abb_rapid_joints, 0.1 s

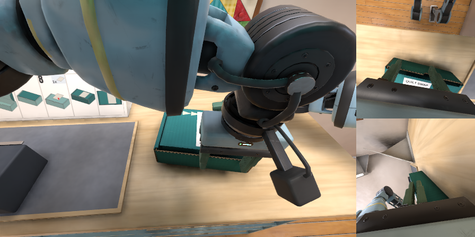R joints 147 54 -130 104 17 42 157, 532 -132 911, 8 98 -20, -1 -20 -98, 7. L joints 147 -3 -89 100 -69 86 95, 356 -100 920, 1 0 -100, 13 99 0, 70. Torso joints 279. Base. Head -3 46. Camera 233 -4 1180, 70 -4 -72, -5 -100 0
T_ROB_R: MoveAbsJ [146.6,54.0,-130.0,103.6,17.5,41.7,156.7], vmax, fine, tool0;
T_ROB_R: g_MoveTo 6.8;
T_ROB_L: MoveAbsJ [147.4,-2.8,-89.5,100.0,-68.5,85.7,94.6], vmax, fine, tool0;
T_ROB_L: g_MoveTo 69.8;
Set_torso [278.8];
Set_base [0.0,0.0,0.0];
Set_head [-2.9,45.8];

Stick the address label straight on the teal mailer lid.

T_ROB_R: MoveAbsJ [146.8,54.1,-130.0,103.7,17.4,41.6,156.8], vmax, fine, tool0;
T_ROB_R: g_MoveTo 8.4;
T_ROB_L: MoveAbsJ [146.1,-3.0,-92.4,101.4,-70.4,82.7,95.2], vmax, fine, tool0;
Set_torso [277.6];
Set_base [-0.1,0.0,0.0];
